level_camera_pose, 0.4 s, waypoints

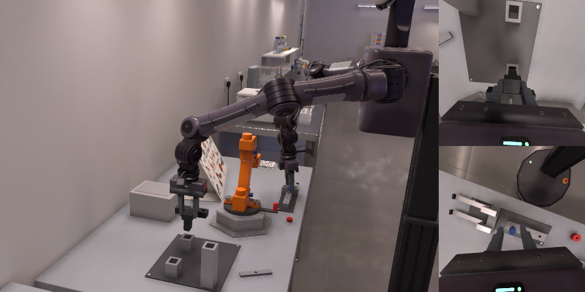R 325 649 1615, 14 99 2, 15 0 -99, 36. L -77 593 1198, 1 100 5, -96 0 28, 35. Base. Camera 1525, 1 29 96, 100 -4 0
R581662654514599502515500401036 L481648549501600505404500528035 B500500500

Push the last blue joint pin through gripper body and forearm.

R581664653514599502515500401029 L481648549501600505404500528000
